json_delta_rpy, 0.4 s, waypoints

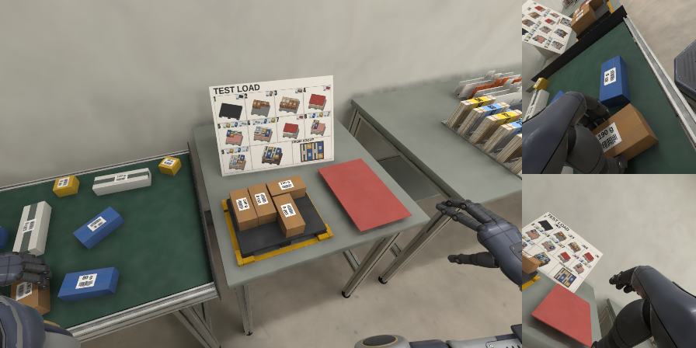R 431 -357 172, 64 30 -71, 64 30 71, 96, tips 15 -12 123, 21 106 124, 4 106 125, -13 107 122, -28 104 102. L 238 575 39, 0 0 -100, -61 79 0, 50, tips 16 -13 124, 21 -78 125, 4 -78 125, -13 -77 122, -27 -76 109. Base. Camera 111 11 643, 68 8 -73, 12 -99 0

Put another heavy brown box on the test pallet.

{"right": {"position": {"x": 0.2, "y": 0.1, "z": 0.0}, "thumb": {"thumb_x": 0.0, "thumb_y": 0.1, "thumb_z": 0.0}, "index": {"index_x": 0.0, "index_y": -0.1, "index_z": 0.0}, "middle": {"middle_x": 0.0, "middle_y": -0.1, "middle_z": 0.0}, "ring": {"ring_x": 0.0, "ring_y": -0.1, "ring_z": 0.0}}, "left": {"position": {"x": 1.5, "y": -6.3, "z": 42.2}, "rotation": {"roll": 0.0, "pitch": -0.1, "yaw": 0.0}, "grip": 0.36, "thumb": {"thumb_x": -1.0, "thumb_y": -13.7, "thumb_z": -1.0}, "index": {"index_x": 0.0, "index_y": 5.5, "index_z": -0.1}, "middle": {"middle_x": 0.1, "middle_y": 3.6, "middle_z": -0.9}, "ring": {"ring_x": 0.2, "ring_y": 2.4, "ring_z": -0.2}, "little": {"little_x": 0.3, "little_y": 0.7, "little_z": 0.0}}}
